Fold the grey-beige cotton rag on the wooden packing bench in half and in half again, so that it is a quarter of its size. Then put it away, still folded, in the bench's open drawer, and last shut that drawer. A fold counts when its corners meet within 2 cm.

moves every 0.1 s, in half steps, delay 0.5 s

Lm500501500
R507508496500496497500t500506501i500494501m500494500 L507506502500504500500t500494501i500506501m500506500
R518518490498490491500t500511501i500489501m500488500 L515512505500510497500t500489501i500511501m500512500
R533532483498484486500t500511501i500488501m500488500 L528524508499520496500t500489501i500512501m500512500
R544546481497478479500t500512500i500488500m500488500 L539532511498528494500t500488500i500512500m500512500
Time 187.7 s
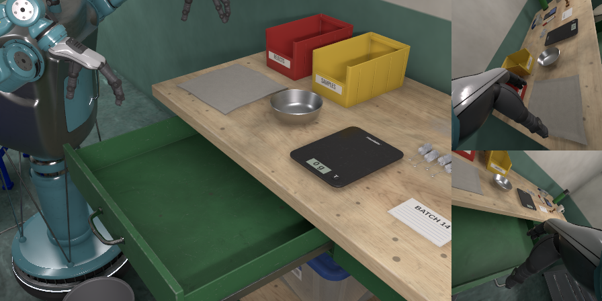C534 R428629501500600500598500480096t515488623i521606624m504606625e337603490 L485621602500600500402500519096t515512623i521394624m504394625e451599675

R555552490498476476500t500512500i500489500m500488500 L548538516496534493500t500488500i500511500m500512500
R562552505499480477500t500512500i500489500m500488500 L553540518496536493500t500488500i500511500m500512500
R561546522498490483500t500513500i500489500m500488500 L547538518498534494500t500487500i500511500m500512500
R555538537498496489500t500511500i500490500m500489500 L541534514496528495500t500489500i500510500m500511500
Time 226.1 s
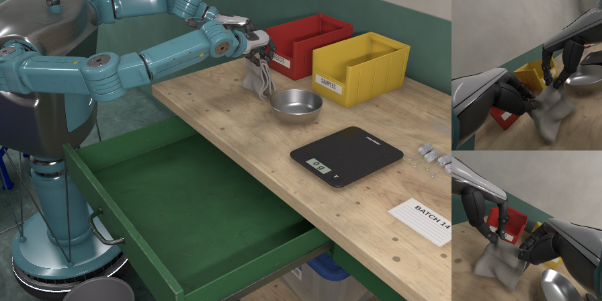C534 R522647582520586546581459542005t514538625i521556627m504559625e429628522 L515647599543586472410541488003t518464625i524448626m504444624e459632681

R445538479502498496500e455510454 L445540479502500496500
R449542481503498497500 L449540481502500496500
R453540482503500497500 L453540482502500496500
R456538483502500496500 L457540484502500496500
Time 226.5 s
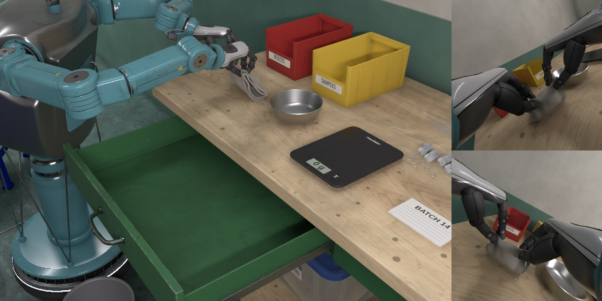C534 R508652577524584548579455541004t514538625i521556627m504559625e420630506 L502652594547584472412545488003t518464625i524448626m504444624e460634678

R460534484 L461534486502500496500
R467530486502500499500 L467530486e498512476
R474522491 L475522490
R486512496 L486512496
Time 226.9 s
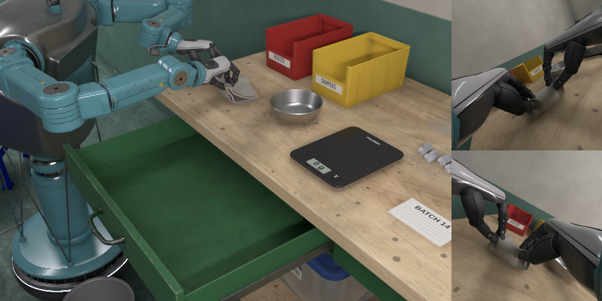C534 R497660572526583550578451540004t514538625i521556627m504559625e410632496 L490660590550582473413549489003t518464625i524448626m504444624e460638673

hold
hold
hold
R500498500 L500498500
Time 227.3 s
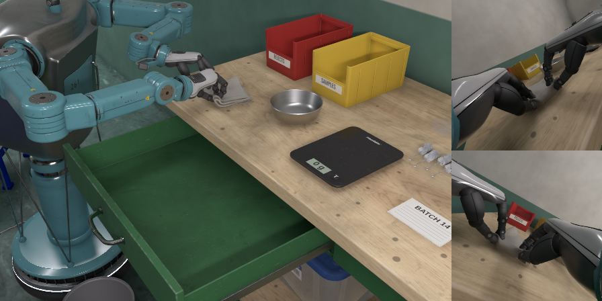C534 R490667569528582550577449539004t514538625i521556627m504559625e403635491 L483667587552581473415551489003t518464625i524448626m504444624e459643667

R500496500t502511496i500491496m500499499 Lt499487496i497508497m500499500
R500496500t501495499i501507499m500509500 L500496500t498503499i498492500m500489501
R500496500t501480500i500518499m500516500 Lt498516500i498483500m500481501
R502496499t501477500i500519499m500517500 L500496500t498519500i499478499m500483501
R500492500t501480500i500517499 L500494500498500501500t499517500i498479498m500487500
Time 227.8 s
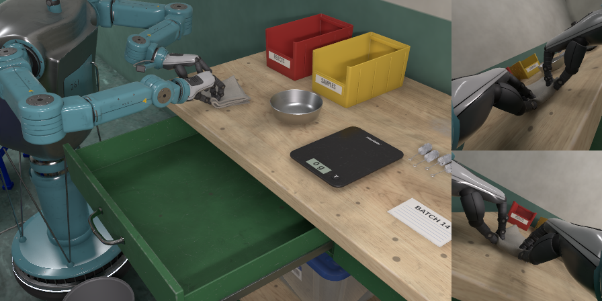C534 R488667569528582551577449539004t514538625i521556627m504559625e401636490 L482668587552581474414551489003t518464625i524448626m504444624e459643666

R497478500497500505500t500491499i500508499m500505500 L498476501498500507500t500508500i499489499m500495500
R496462498494500511500t500498500i500502500 L497460505499500511500t500502500i499497500
R496458501490500513500 L496454517502504514500i500501500
R495466504490502513500e511464509 L498460528506508516500
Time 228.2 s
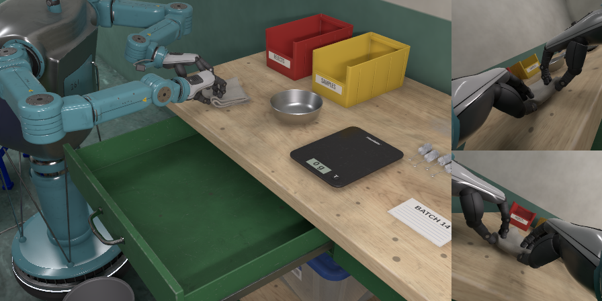C534 R488667569528582551577449539025t515528625i521567626m504570625e401635490 L482667587552582474414551489022t516472625i522438626m504431625e459643666

R498480507491504508500e508464509 L502470543513514515500e503470558
R498492510490506503500 L504478554519522513500
R498500513489508502500 L505480561522524513500
R497504515487508500500 L507484563523524512500
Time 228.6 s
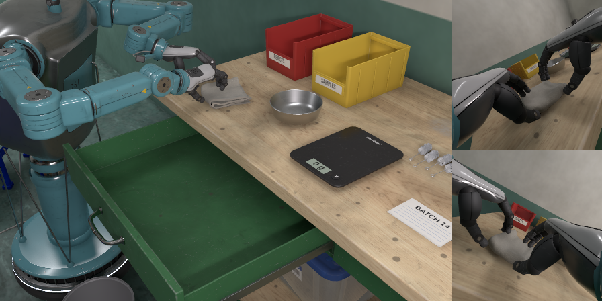C534 R488662569525584549579453540048t515515624i521578625m504578625e401633490 L481663587548584473412547489045t515483625i521423625m504423625e460641666

R499506517487508500500 L506486553519520510500
R499504520484510500500 L504490544515516505500
R499506520480512501500 L504492539511514504500
R500508521479512503500 L503492534511512504500
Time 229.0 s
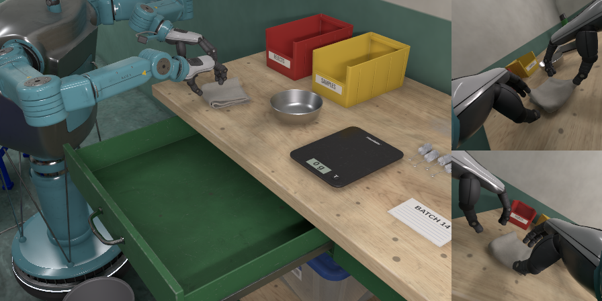C534 R487658570521589541583462541047t515516625i521578626m504578625e403626492 L481656597535591477407537504044t515483625i521424625m504423625e460636677

R498508523479512503500 L503492531510508502500
R498508523479512503500 L502492527508508503500e489486530
R499508520481510503500 L501494523507508502500
R500506516486508502500 L503496519506506500500
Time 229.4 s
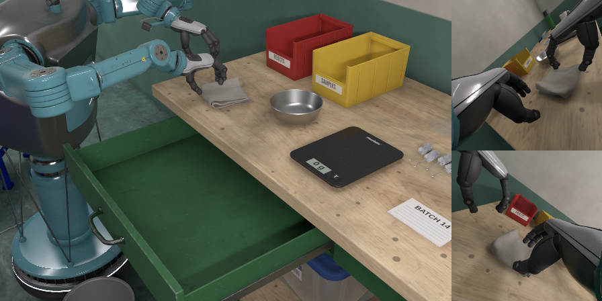C534 R487659573523593530586466539047t515516625i521578626m504578625e406622494 L482654608527595485407530522044t515483625i521424625m504423625e458633690

R501504507493506501500
R500502503497502500500 L501500502501502502500
hold
R500500500 L500500500
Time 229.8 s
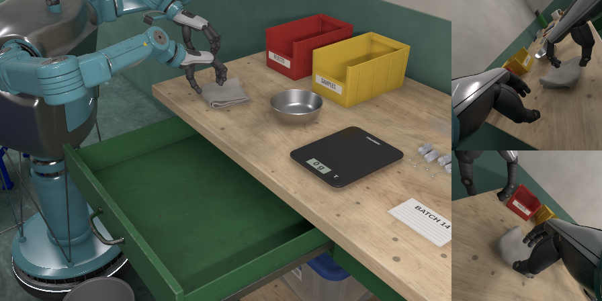C534 R487661577523596514590474536047t515516625i521578626m504578625e412618500 L482652615524597490408526530044t515483625i521424625m504423625e455631698

hold
R500510500
R500526500
R500536500
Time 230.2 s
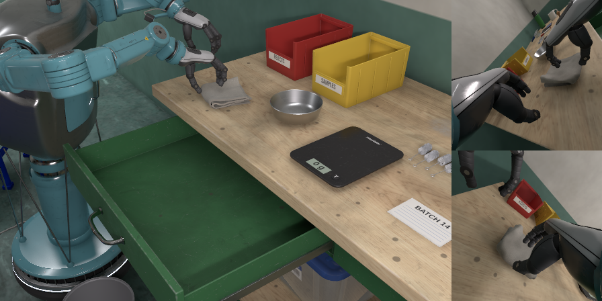C534 R487662578523597508591476534047t515516625i521578626m504578625e415617504 L482652616523597491409525533044t515483625i521424625m504423625e454630700

R499530498
R497522500
R500512500
R501510502
R503510500
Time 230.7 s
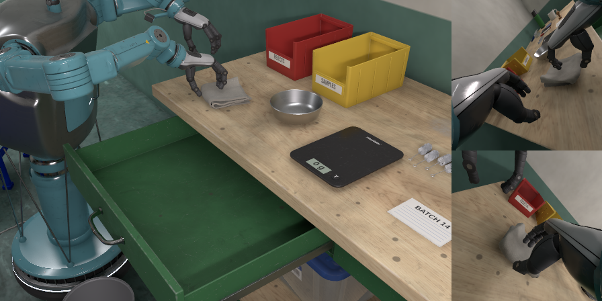C534 R487665578523597508591476535047t515516625i521578626m504578625e415618504 L482652617523597491409525533044t515483625i521424625m504423625e454630700

hold
R502508499
hold
hold
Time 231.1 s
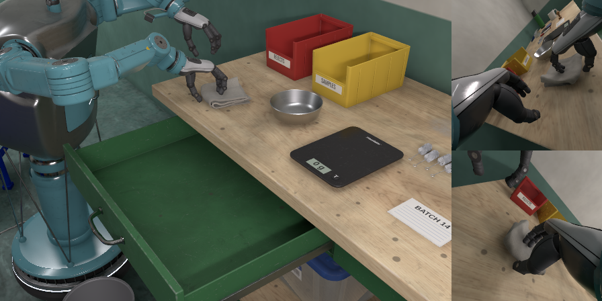C534 R486668578523597508591476535047t515515625i521578626m504578625e415621503 L482652617523597491409525533044t515483625i521424625m504423625e454630700

Rt500504500i500497500m500497500
Rt500506500i500494500m500495500
hold
Rt500505500i500494500m500495500
R500508500t500505500i500494500m500495500
Rt500505500i500494500m500495500
Rt500505500i500493500m500495500
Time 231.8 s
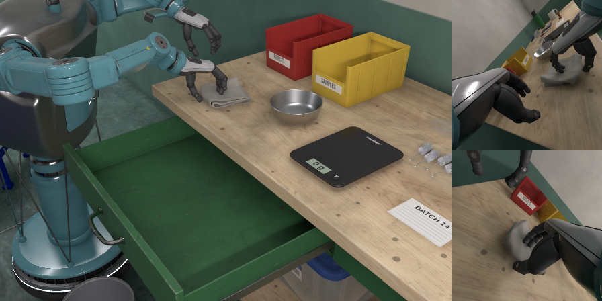C534 R487669578522597508591476535047t515515625i521577626m504578625e416621503 L482652617523597491409525533044t515483625i521424625m504423625e454630700

Rt500505500i500493500m500495500
R500508500t500505500i500492500m500495500
Rt500505500i500492499m500494500
R500508500t500506500i500491499m500494500
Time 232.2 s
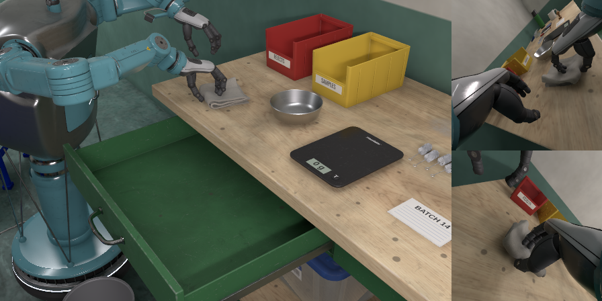C534 R487669578523597508591476535035t515521625i521571626m504572625e416621503 L482652617523597491409525533044t515483625i521424625m504423625e454630700

R500510500t500506500i500491499m500494500
Rt500506499i500497499m500494499
R499510498t500507499m500493499
Rt500507499m500498499
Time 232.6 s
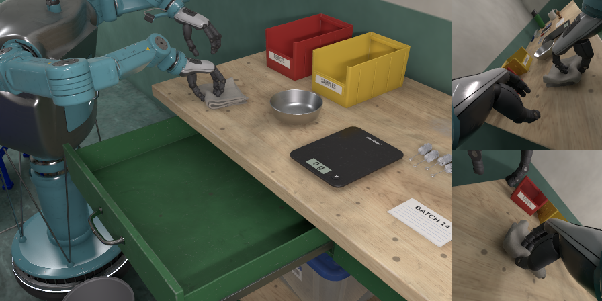C534 R487669578523597508591475535025t515526625i521565626m504567626e416621503 L482652617523597491409525533044t515483625i521424625m504423625e454630700

Rt500504499i500494499m500498499
Rt501509497i499490497m500496498
Rt501515495i499486496m501493498
Rt502517494i499485495m501492497
